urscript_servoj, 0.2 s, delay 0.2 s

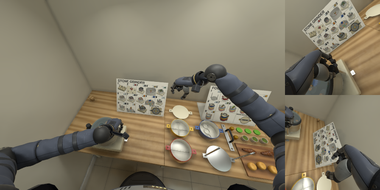R joints 47 51 -42 109 70 -71 -2, 529 -200 377, 0 0 -100, 70 71 0, 27, tips 14 18 124, 15 75 126, 6 44 74, -10 40 66, -22 39 60. L joints 30 49 -75 122 6 -68 72, 404 148 178, 0 0 -100, -99 14 0, 3, tips 6 -33 125, 27 -57 124, 7 -45 70, -10 -42 62, -22 -40 56. Torso joints 921. Base. Head 0 49. Camera 126 -1 830, 66 0 -75, 0 -100 0
servoj([0.8175, 0.8932, -0.7403, 1.8981, 1.2202, -1.2407, -0.0392]) # right
rq_move(184) # right
set_thumb([0.014, 0.018, 0.124]) # right
set_index([0.015, 0.075, 0.126]) # right
set_middle([0.006, 0.044, 0.074]) # right
set_ring([-0.010, 0.040, 0.066]) # right
set_little([-0.022, 0.039, 0.060]) # right
servoj([0.5225, 0.8586, -1.3014, 2.1319, 0.1060, -1.1897, 1.2528]) # left
rq_move(247) # left
set_thumb([0.006, -0.033, 0.125]) # left
set_index([0.027, -0.057, 0.124]) # left
set_middle([0.007, -0.045, 0.070]) # left
set_ring([-0.010, -0.042, 0.062]) # left
set_little([-0.022, -0.040, 0.056]) # left
set_torso([0.921])
set_base([0.000, 0.000, 0.0000])
set_head([0.0012, 0.8495])

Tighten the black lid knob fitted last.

servoj([0.8167, 0.8948, -0.7395, 1.9001, 1.2207, -1.2405, -0.0386]) # right
rq_move(183) # right
set_thumb([0.014, 0.017, 0.124]) # right
set_ring([-0.010, 0.040, 0.065]) # right
set_little([-0.022, 0.040, 0.059]) # right
servoj([0.5232, 0.8597, -1.3006, 2.1293, 0.1027, -1.1853, 1.2516]) # left
rq_move(227) # left
set_thumb([0.004, -0.029, 0.124]) # left
set_index([0.027, -0.068, 0.125]) # left
set_middle([0.007, -0.045, 0.069]) # left
set_ring([-0.010, -0.042, 0.063]) # left
set_base([0.000, 0.000, 0.0001])
set_head([-0.0011, 0.8484])
